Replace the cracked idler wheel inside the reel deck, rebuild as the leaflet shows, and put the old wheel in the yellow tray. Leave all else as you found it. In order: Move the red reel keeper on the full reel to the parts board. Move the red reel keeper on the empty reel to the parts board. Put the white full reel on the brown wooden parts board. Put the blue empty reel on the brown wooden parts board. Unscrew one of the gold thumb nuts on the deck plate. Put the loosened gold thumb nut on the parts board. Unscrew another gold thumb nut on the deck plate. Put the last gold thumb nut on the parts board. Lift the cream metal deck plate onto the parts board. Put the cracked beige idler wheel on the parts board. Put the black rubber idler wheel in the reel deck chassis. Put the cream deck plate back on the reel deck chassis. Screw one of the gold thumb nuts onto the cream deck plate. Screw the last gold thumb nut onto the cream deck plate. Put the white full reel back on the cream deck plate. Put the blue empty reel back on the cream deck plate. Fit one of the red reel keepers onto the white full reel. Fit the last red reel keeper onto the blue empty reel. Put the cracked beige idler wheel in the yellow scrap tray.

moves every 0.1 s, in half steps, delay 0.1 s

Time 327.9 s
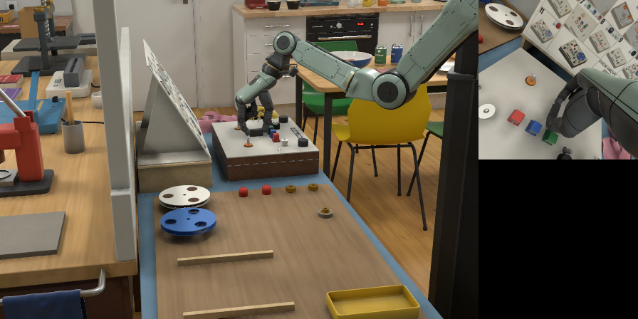C520 R510641704509600502402509483020t522529649i522582650m508554576r487551567e603604668

Rt501500500i501500500
Rt501499500i501500500
Ri501500500
Rt501500500i500501500
Rt501499500i500502500
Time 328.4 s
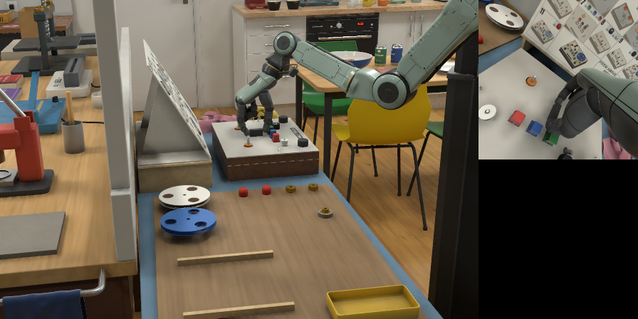C520 R510641704509600502402509483024t522527649i522585650m508554576r487551567e603604668

R500500500
Rt500499500
Ri500499500
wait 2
Rt499499500m500499503r500499502
Ri499500500m500499504r500499503
Rr500499503
R500500500
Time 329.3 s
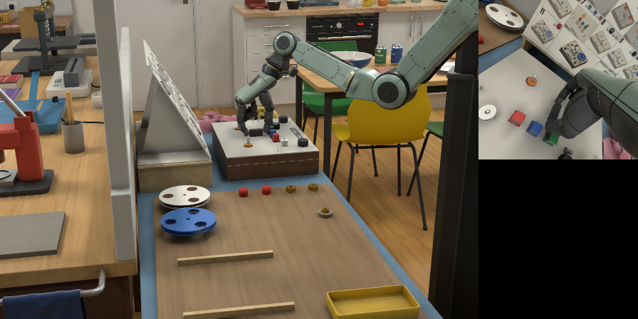C520 R510641704509600502402509483025t522525649i522585650m508553579r487550570e603604668

Rt499501500i499500500m500500504r500499504
Rm500500507r500499506
Rt498501500i499500500m499500507r500499506
R501488502m499500505r500499505
R501466502t499501500
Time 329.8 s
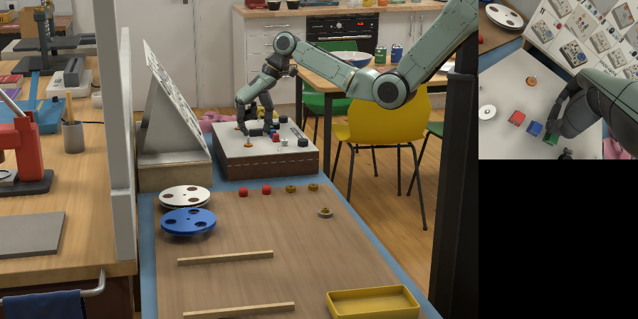C520 R510641704509600502402509483024t520526649i520585650m508553587r487549577e603604668

R500450500m500500502
R500448500
R500464500i499500500
R500484500r500500501
Rm500500501
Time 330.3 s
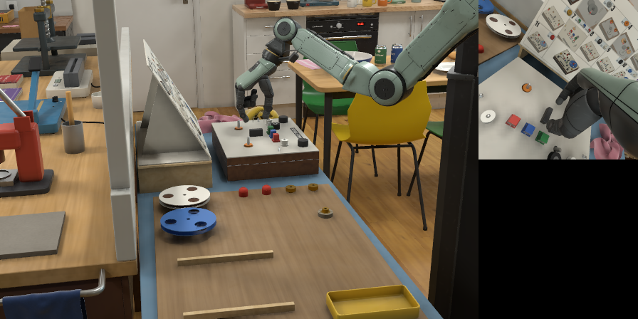C520 R510630704509600502402509483023t520527649i520586650m508552589r487548579e601602669

hold
hold
Rt500499500i500502500m500500501
Rt499491502i501512502m499502514
Rt499477502i503524502m498516539
Rt500467499i507531499m498551554
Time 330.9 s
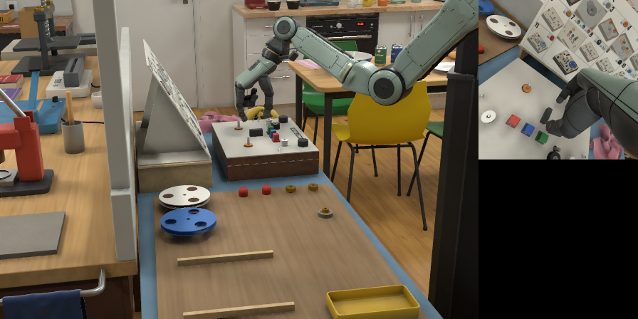C520 R510630704509600502402509483042t519516651i521600652m507554608r487548580e601601669

Rt501471496i506523497m499566542
Ri508515497m502553518
Rm503527502
hold
Rt500499500
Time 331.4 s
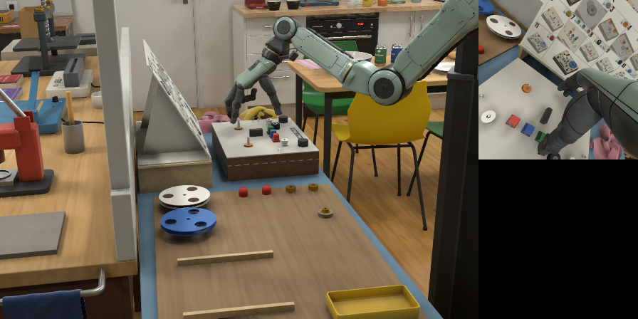C520 R510630704509600502402509483115t520487647i531626649m508624650r487548580e601601669

Rt500502501i500499500m500499500
R505500484t500510502i500496501m500495500
R511502459498496501500t500514501i500493500m500492500
R519502433500494503500t500514500i500491500m500490500
R527502414500492503500t499511500i500491500m500490500
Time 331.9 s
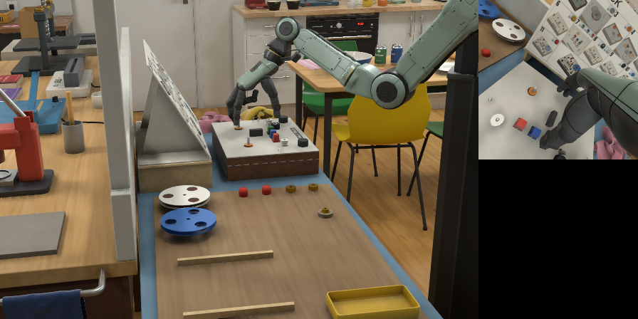C520 R512630696508600502402508481097t520501649i531617650m508617650r487548580e604605665

R532504403500492503500t499510500i500491500m500490500
R530504401497492502500t500510500i500490500m500490500
R529504403497492502500t500511500i500489500m500489500
R530504404497490502500t500511500i500489500m500489500
R530508401497490502500t500510500i500489500m500489500
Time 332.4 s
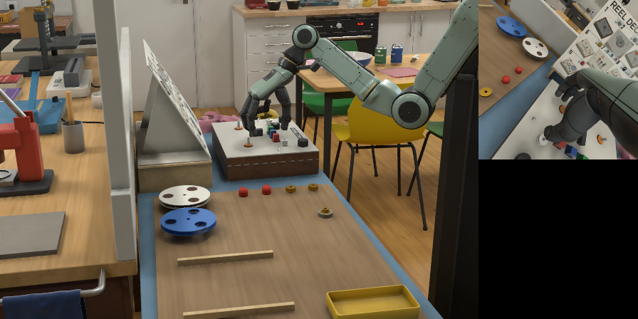C520 R521631669504600501404504473064t519517649i531601650m508599650r487548580e615615651

R529514403497490502500t500508500i500490500m500489500
R528526408497490502500t500508500i500490500m500489500
R527542414498492501500t500507500i500489500m500490500
R524554419498494501500t500502500i500495500m500495500
R521562426498494504500t500502500i500496500m500497500
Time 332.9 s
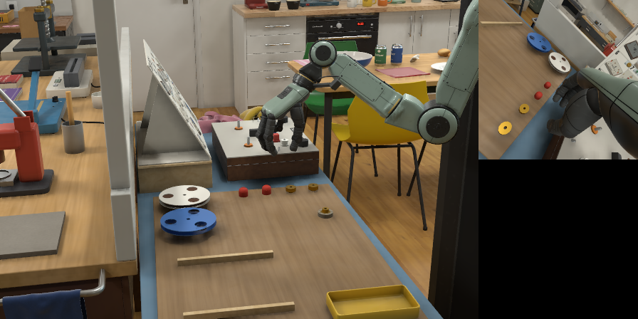C520 R529640644502600501406502465037t519528649i531585650m508584650r487548580e629621640

R519560443t500503500m500498500r500500499
R512550463498496501500t501515497i499493499m500493498r500501497
R505532481t500501500i500498500m500499500r500501500
R502514493r500500501
R500502500m500503501
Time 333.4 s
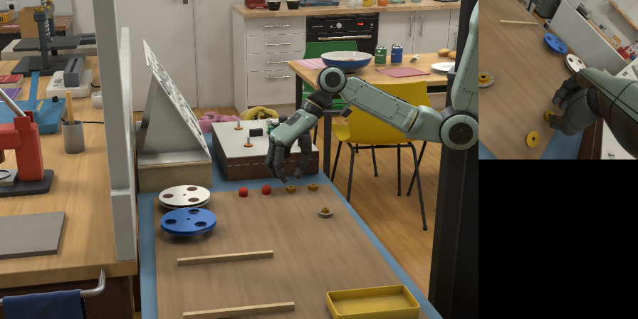C520 R531652634500600500407500462029t519533648i531581650m508581649r487549579e637623637

hold
Ri500501500
R500510500
R500524500t500501500
R501530502t500505500i500496500m500497500
R501532502t500508500i500493500m500493500
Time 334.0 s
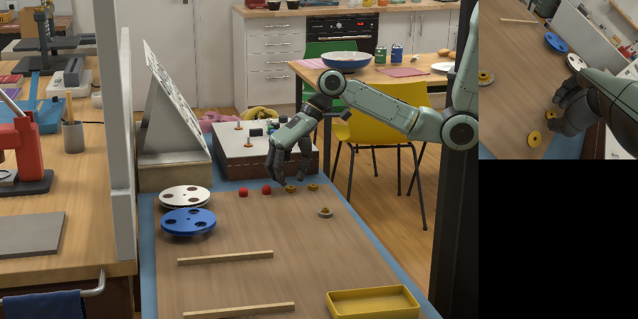C520 R531655634500600500407500462032t519531649i531582650m508582650r487549579e639623636

R500524500t500505500i500490500m500490500
Rt500501500i500495500m500495500
R500502500t500498500i500495500m500501500
Rt501507498i500499499m500498498
Rt502515496i499496498m500494497r500500497
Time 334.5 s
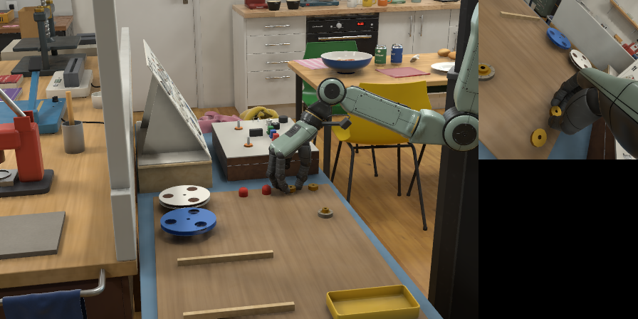C520 R532659634500600500407500462021t519534649i531573650m508576650r487549579e640623636

Rt502516496i499496498m500493498r500500496
Ri499495498
R500490500r500500497
R500474500m499492497r500500497
R498454507500498500500t501512497i499494499r500500497
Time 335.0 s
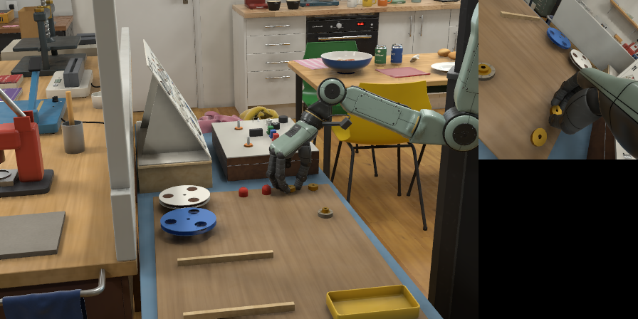C520 R532657634500600500407500462018t520538648i531574649m509575650r487549575e639623636

R496436518500494500500r500501497
R495426536500488500500t501514496r500501497
R491424557500482500500t501516495i499493497m500491496r500501497
R487432575499476498500t501518494i499492497r500501497
R484442585499474498500t501519494m500490496
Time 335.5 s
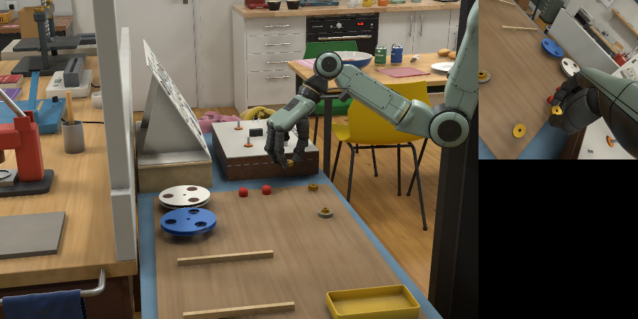C520 R530639644499600500412499452017t520538648i531573649m508575650r487550570e626620643

R485460592500470497500i498492498r500501498
R486478597502468499500r500501499
R487504583500474500500
R492528552499484498500
R495530524502494499500
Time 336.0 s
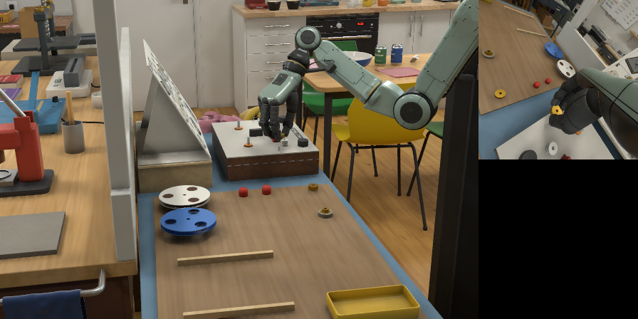C520 R526634668500600499428499431017t519538648i531573650m508575650r487551567e613613656

R499518506503498500500
R502508499
hold
R501500502
hold
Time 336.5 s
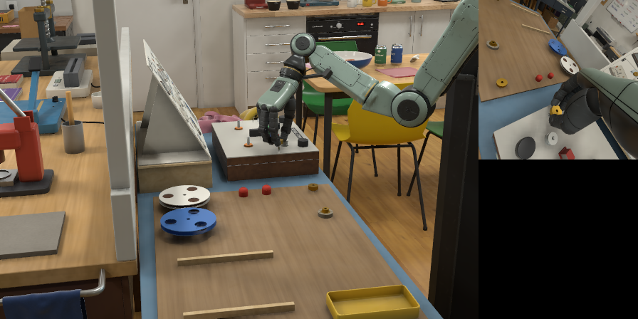C520 R526638669500600500429500430017t519538648i531573650m508575650r487551567e613613656

hold
R502502499
R502506499
R502510499
R500510500
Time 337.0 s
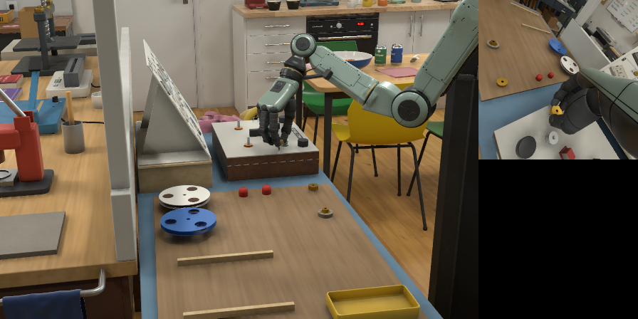C520 R526639669500600500429500430017t519538648i531573650m508575650r487551567e614613656

R501510502
R503510500
R502510499
hold
hold
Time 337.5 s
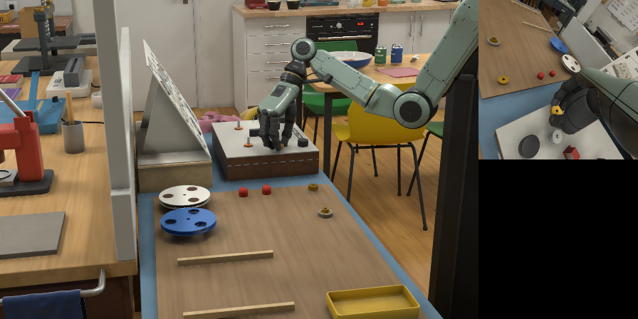C520 R526642669500600500429500430017t519538648i531573650m508575650r487551567e615614656

R502502499500536500500
R500502497500574500500
R500500497500582500500
R500502497500578500500
R499502498500576500500
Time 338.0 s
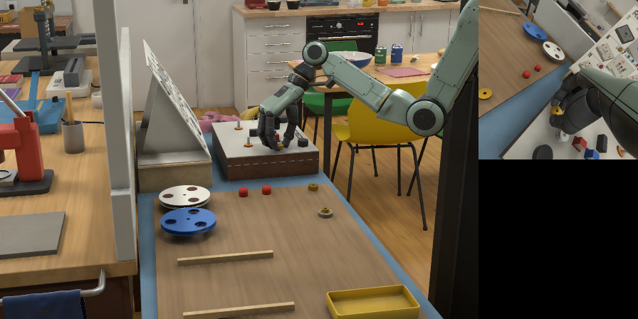C520 R526642669500600499404500473017t518538648i531573650m508575650r487551567e626619647

R500500500501572502500
R500500500503572500500
R500500500502560499500
R500500500500530500500
R500500500501508502500t504518494
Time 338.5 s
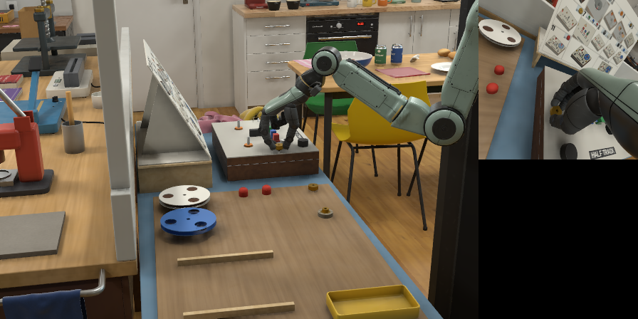C520 R526642669500600500406500534017t518538648i531572650m508575650r487551567e630621641

hold
hold
R497500502501486502500t502511497i499495498m499493497
R495500504502472506500t500502500i500499500m500499500
R494498505503468510500t499500500i500501500m500501500
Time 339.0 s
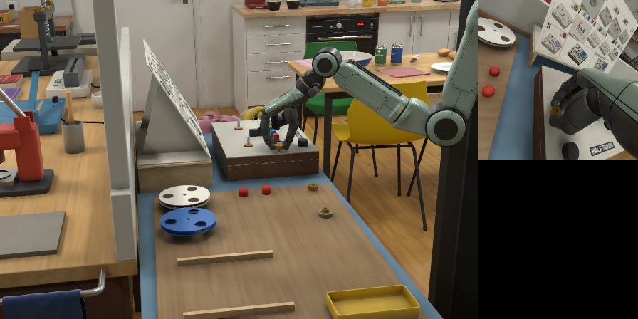C520 R526642669498600501404498528017t520536648i531572649m508574649r487551567e631621641

R492498503501468512500m501502500
R491498502500468510500t499502499i500502500m500503500
R491498502500468510500t499503499i500502500
R490498500501468512500t499502498i500505500m500505500
R489498498498468511500t499499498i500509500m500507500r500498505
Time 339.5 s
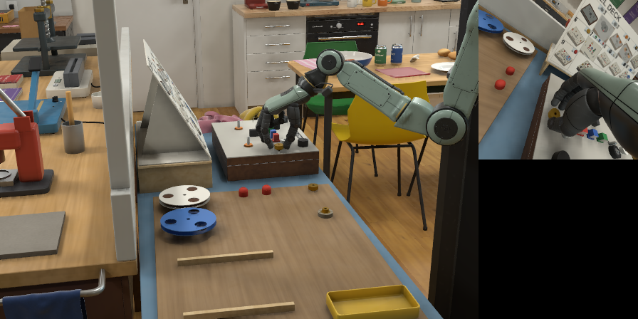C520 R524641669490599500401490501027t519530649i531574650m508577650r487551567e632621643

R489496498498468511500t500497498i500511500m500510500r500499506
R489496496498470511500t500494499i500512500m500510500r500499506
R485498484498482507500t500493499i500511500m500511500r500499507
R479500473498494501500t499493500i500509500m500508500
R474500472500498500500r500499504
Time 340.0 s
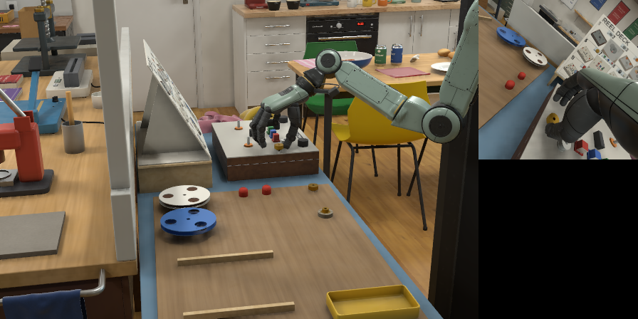C520 R522640667482598495405481476055t519516648i531590650m508591650r487549575e631621646

R470500480t501501500
R466500495t501506500r500500501
R466502508t499510500
R473500523t495511500
R485500534t492510500
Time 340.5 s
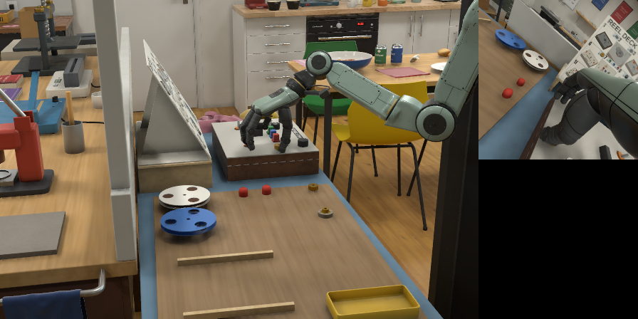C520 R514640664483598495405482476065t528511648i531595650m508595650r487549579e625619647

R501500537t487509500
R515498536t484501500
R528502524t486493500
R535504506t491489501
R532502489t496488501
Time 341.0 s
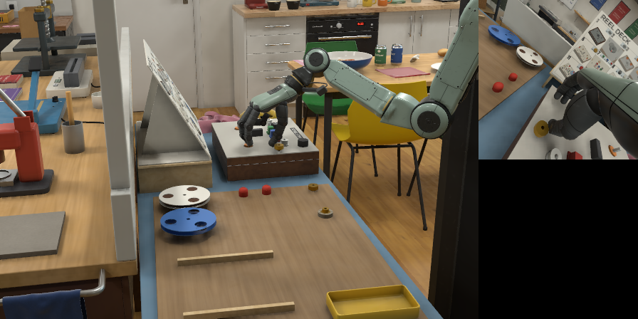C520 R516640671482598495405481476052t513524647i531595650m508595650r487549579e627619648

R522500476t502493501
R508500471t507497500
R495500471t508500500
R482500476t510503500
R473500481t508507501
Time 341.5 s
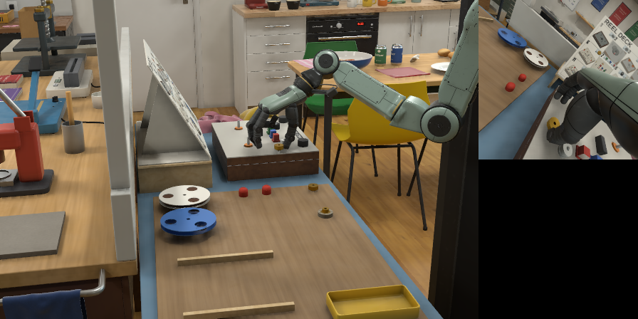C520 R520640665482598495405481475068t516509648i531595650m508595650r487549579e629620645

R467500493t505510501
R466502508t501512500
R474500525t497511500
R487498535t494508499
R503500538t490502500
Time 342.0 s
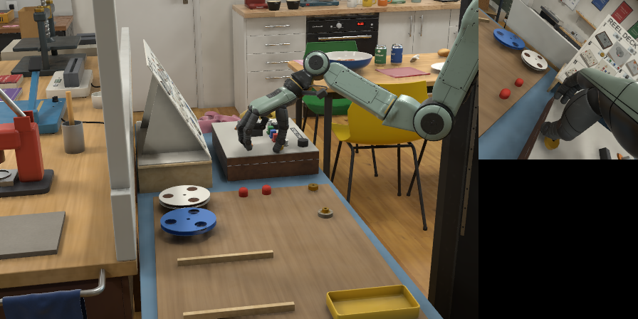C520 R513640665482598495405481475054t529523649i531595650m508595650r487549579e624619648

R517500532t489495500
R527500519t491490501
R534502505t494487501
R531502491t499485501
R524502479t502486501
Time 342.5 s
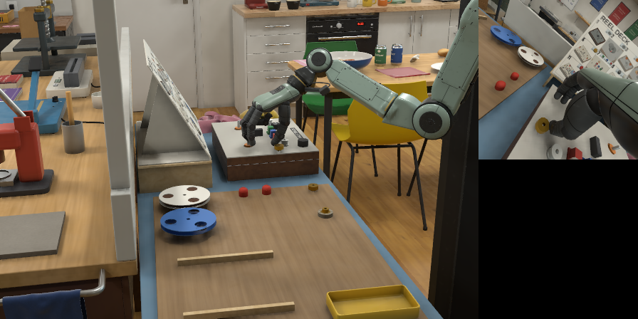C520 R518640671482598495405481475054t513522648i531595650m508595650r487549579e628620648

R510502470t506491500
R496502468t506497500
R483500475t506501500
R475500484t504504500
R469500496t503508500
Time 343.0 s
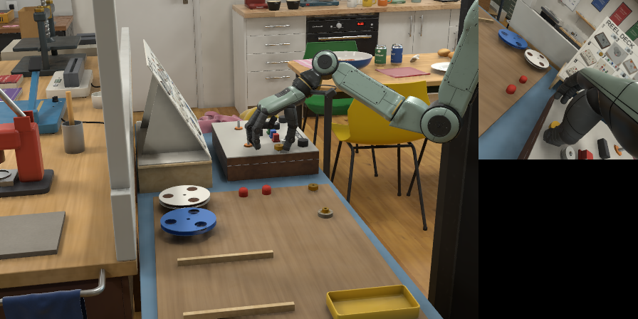C520 R518640664482598495405481475070t520506648i531595650m508595650r487549579e628620645

R467502510t500511500
R475500524t496512500
R487500535t492511500
R502500539t488506500
R517500535t486499500
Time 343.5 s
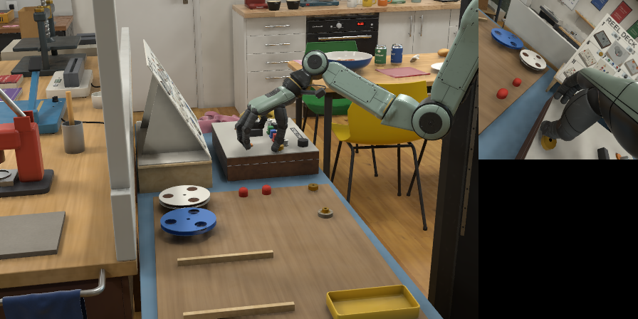C520 R513640667482598495405481476051t528525648i531595650m508595650r487549579e624618648

R530502523t489492501
R535502506t493489501
R531502491t498487501
R524502479t502489500
R511502472t506492500
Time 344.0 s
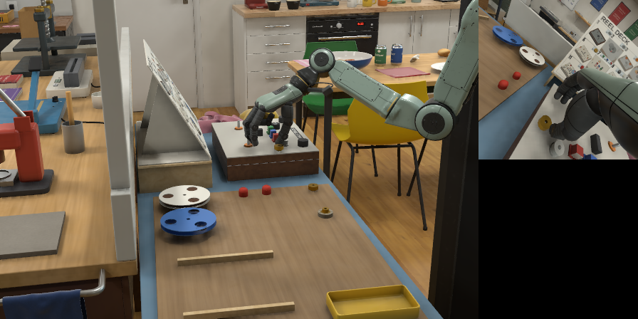C520 R519640670482598495405481475057t511519648i531595650m508595650r487549579e628620648

R497500470t507497500
R483500475t508502501
R475500484t506505501
R481500492t504509501
Rt501511500
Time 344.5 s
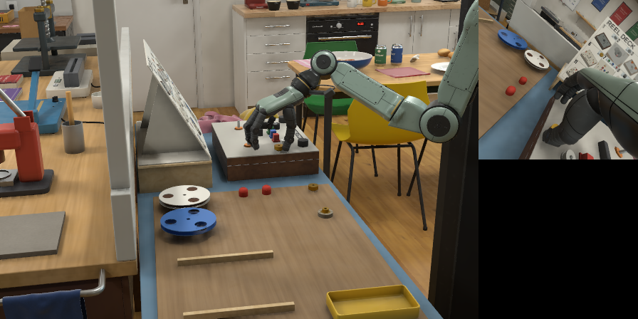C520 R517640663482598495405482475069t522507649i531595650m508595650r487549579e628620645

Rt498511500
Rt497509500
Rt496508500
Rt495506499
R498500497
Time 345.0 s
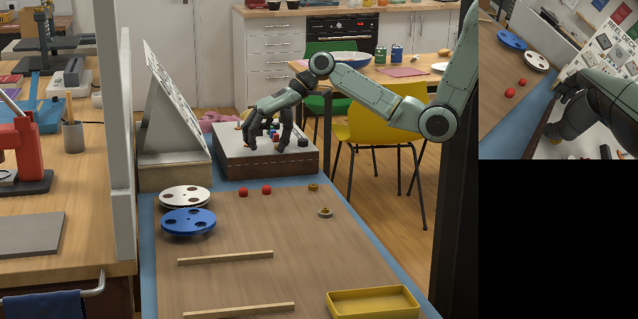C520 R517640663482598495405481475058t523518649i531595650m508595650r487549579e628620645

R498498491i500499500m500499500
R507488492500490497500t498503500i500496500m500496500
R513478497502478493500t500505500i500492500m500492500
R518482507503474490500t500508500i500490500m500490500
R521494517503474490500t500500501i500494500m500494500
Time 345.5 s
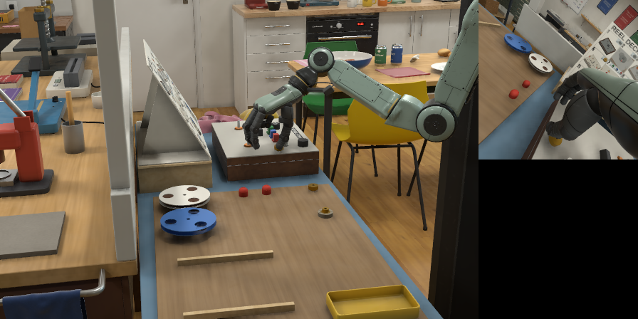C520 R519637661485599495408484465046t520524648i531589650m508589650r487549579e625619648

R521502521503472490500t500503500i500499500m500499500
R521502524506472491500t500499500i500501500m500500501
R519504525506474491500t500503499i500497500m500496500
R515506526506474491500t500504500
R509516518506472491500i500496500
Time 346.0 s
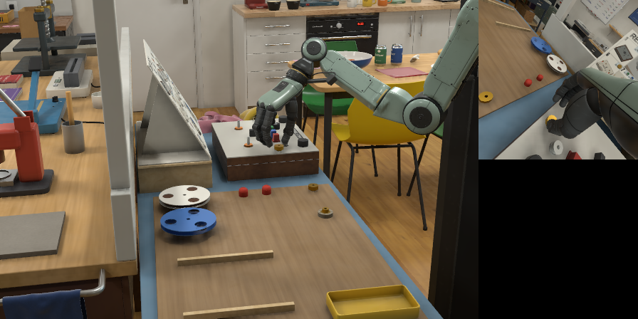C520 R525638668495600497419494442037t519528648i531584650m508583650r487549579e618615654

R506528508506474491500t500505499i500499500m500497499
R501522502504484495500t500499500i500501500m500499500
Rt500501500i500499500
Rt501508498i500496499m500497499r500500498
R503498500502500499500t500499500i500501500m500500501r500500501
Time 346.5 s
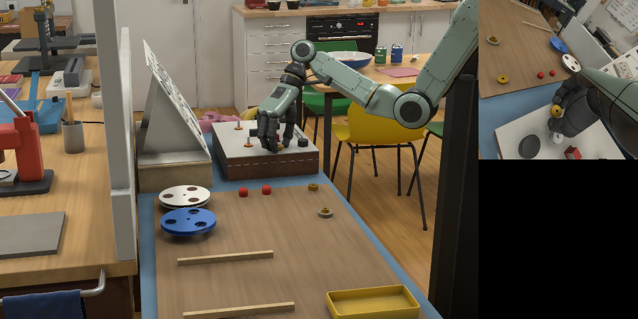C520 R526642669500600499429499430031t520531648i531582650m508581650r487549579e615614656

Rt500500501i500499501m500497501r500500501
Rt499496502i500496501m500496501
Rt500498500i500491500m500494499
Rt500498500i500494500m500494500
R500500500m500499500
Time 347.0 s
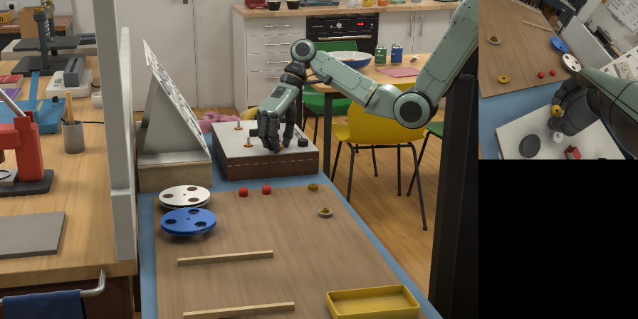C520 R526642669500600500429500430025t519531649i531576650m508576650r487549580e615614656

Rt500508499i499498499m500497499r500500499
Rt501515497i499495498m499494497r500500496
Rt502521495i499491497m499491496
Rt502517495i499491497m499491496r500500496
Rt502518495i498489497m500490496r500500497
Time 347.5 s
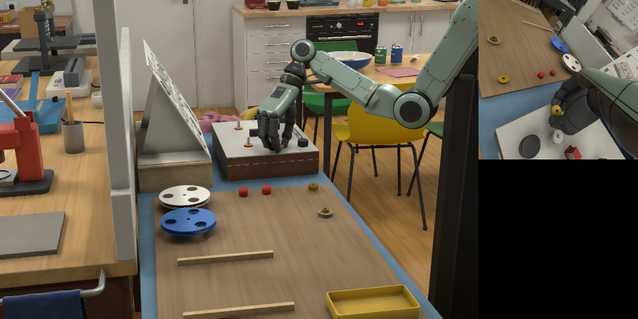C520 R526642670500600500429500430017t520538648i531574650m508574650r487549576e615614656

Rr500500497
R500500500500502500500r500500497
R500502500500530500500r500501497
R500502500500564500500
R503500500501580502500r500501497
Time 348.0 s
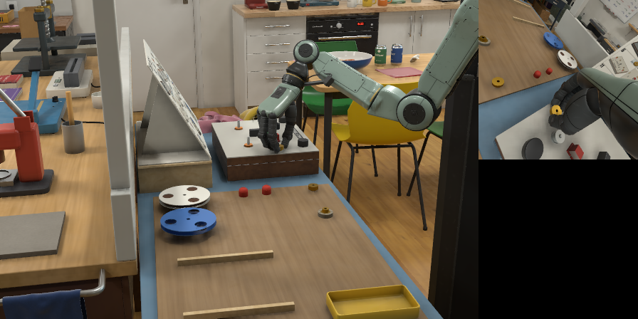C520 R526642669501600500414500449017t520537648i531574650m508573649r487550571e620616652

R501500502501580502500
R500502500500574500500
R500502500500572500500r500501498
R500500500501570502500
R500500500503570500500
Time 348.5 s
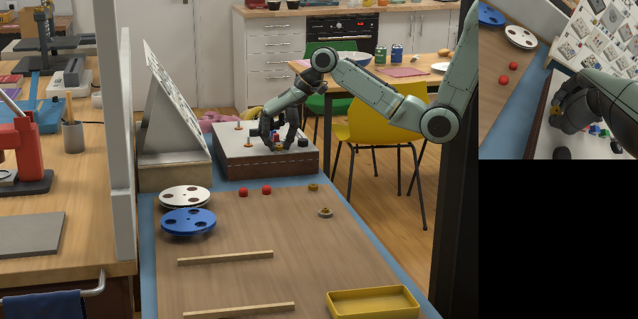C520 R526642669500600499402500519017t520538648i531574650m508573650r487551568e630621643

R501500502502568499500
R501502502500568500500
R501502502500570500500
R501500502502572499500
R500500500502552499500
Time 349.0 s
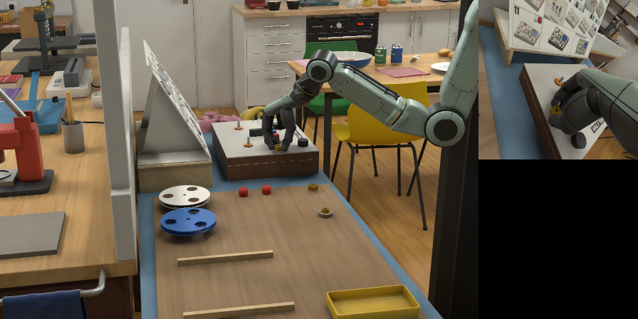C520 R526642669500600499430500572017t521537648i531574650m508573649r487551567e629621639

R500500500502522499500t499518494m499492497r500501500
R501500502
R501500502500500500500
hold
Rt500517495
Rt500508498i499495499m500496499
Rt501500500i500501500m501500500
R501500502500480500500t500499500m500501500
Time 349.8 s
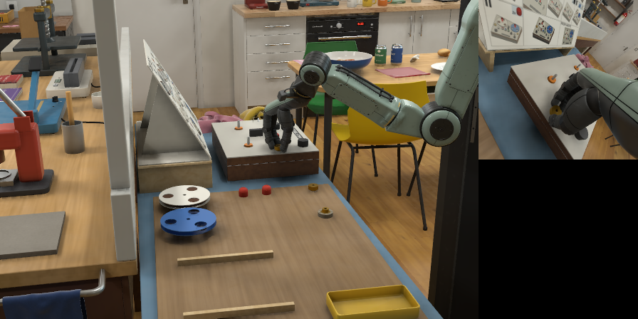C520 R526642669500600500444500583018t520537648i531574650m508573650r487552567e625620637

R501500502500450500500
R501500502500432500500t499500500i500501500m499501500
R500500500500428500500t499499500i500501500m500502500
R500500500498430501500t499496500i500504500m500505500
R500500500498430501500
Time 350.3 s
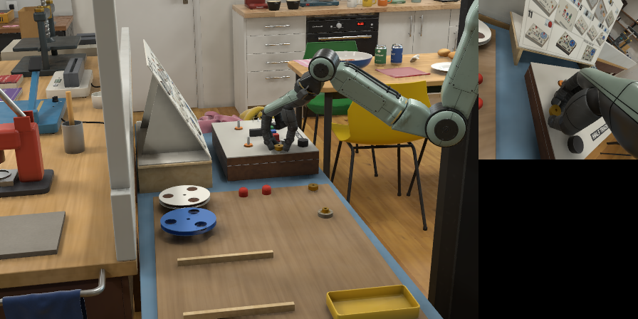C520 R526642670501600500410500543022t520534649i531577650m507575650r487552567e630621641

R500500500498430501500
R500500500498430501500t500501500i500502500r500500501
R500500500500428500500
R498500501500426500500
R498500501497422500500
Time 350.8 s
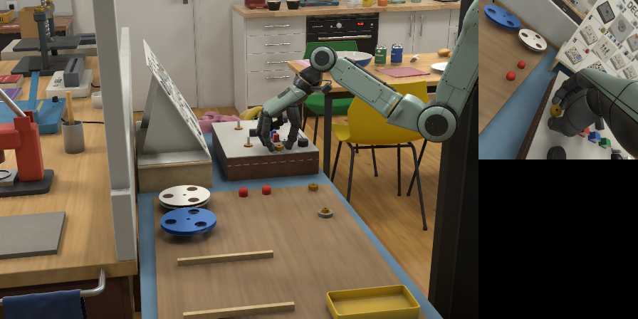C520 R526642670500600501403500477028t520533649i531581650m507579650r487552568e624619648

R500500500497418500500
R500500500500432500500t500503500i500496500m501497500r500496512
R500498500499466498500t500505500i500494500m501495500
R500498500i500494500m500495500r500498509
R500500500t500504500i500494500m500499500
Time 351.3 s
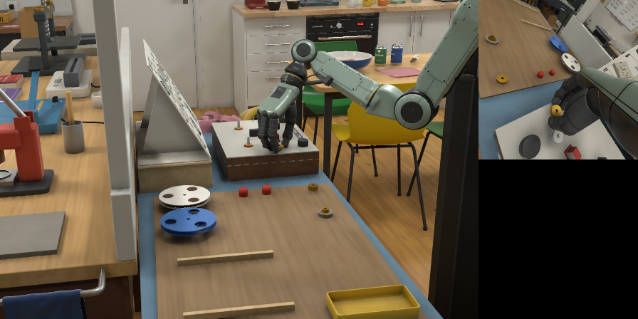C520 R526642670500600500429500430022t520535649i531577650m508576650r487548578e615614655

R500500500500516500500t500503499i500498499m500498499
R500500500500550500500t501510497i499495498m500494497r500501497
R500500500500576500500t501514496i499494498m500492497r500500496
R502500499501580502500t501515495i499493497
R502500499501576502500t502517495i498492497m499492497r500500497
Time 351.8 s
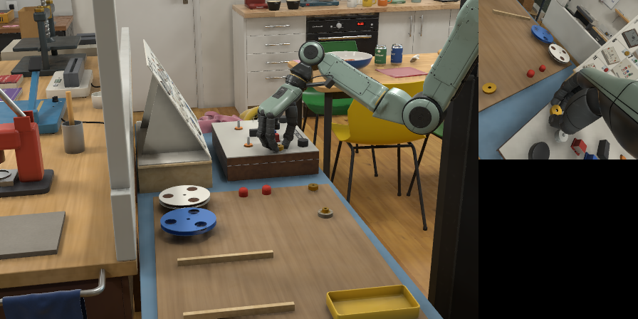C520 R526643670501600499409501458017t520538648i531574650m508574649r487549577e621617651

R500500500501572502500t502518494i498491497m499491496r500500497
R500498500501570502500r500500497
R500498500500570500500r500500497
R498498501502568499500m500492497r500501497
R498498501503568500500
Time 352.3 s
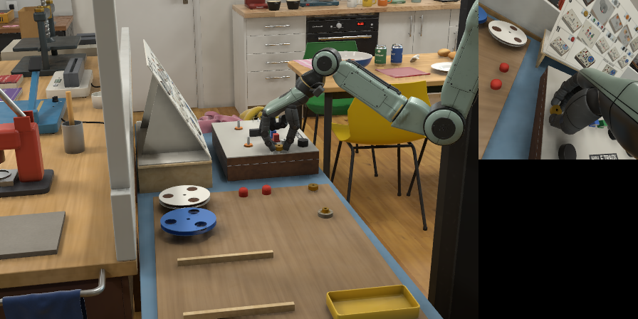C520 R526643669500600499406501533016t520539648i531574650m508573649r487549572e630621641

R498498501501570502500r500501497
R498500501500572500500
R498500501499574498500
R500498503500576497500r500502499
R500498503502574499500
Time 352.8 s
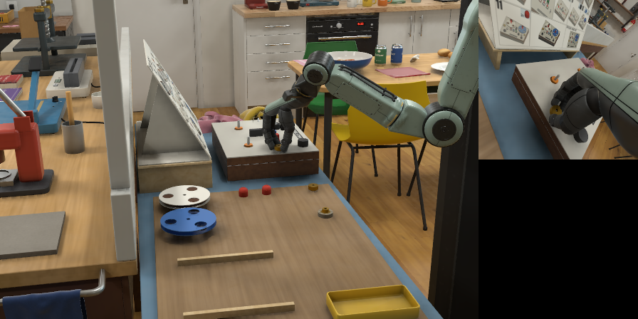C520 R526643669499600499449500586016t520538648i531574650m508573649r487550569e622619637

R501498502502548499500
R501498502
hold
hold
Rt501510498i499496499m500497499
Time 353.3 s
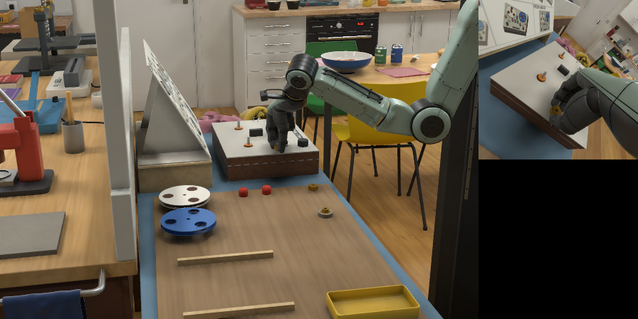C520 R526643669500600501475499597016t520538648i531573649m508573649r487552568e618617636

R501498502499494498500t499500500i500499500m500499500
R501498502499464498500t500499500i500501500m500501500
R501500502499434498500
R501500502498424501500t500500499i500501500m500501500
R501500502498424501500i500501500m500502500
